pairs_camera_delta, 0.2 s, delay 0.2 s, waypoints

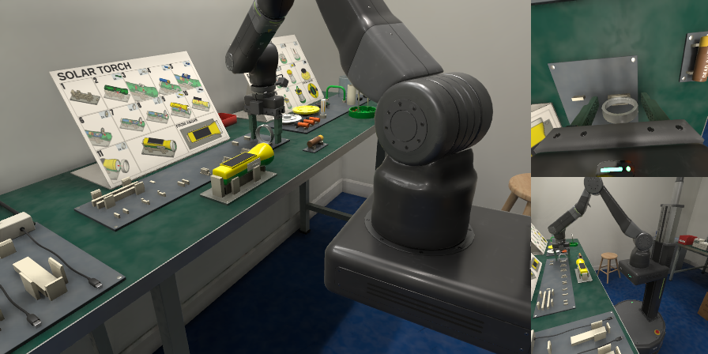R 1 -118 1089, 5 91 41, 80 21 -56, 76. Base. Camera 370, -5 -91 -41

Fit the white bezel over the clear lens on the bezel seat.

position x=+1 y=-1 z=+0 rotation rx=-0.2 ry=+0.1 rz=+0.3 grip=-52 | base forward=+0 left=+0 turn_left=+0.0
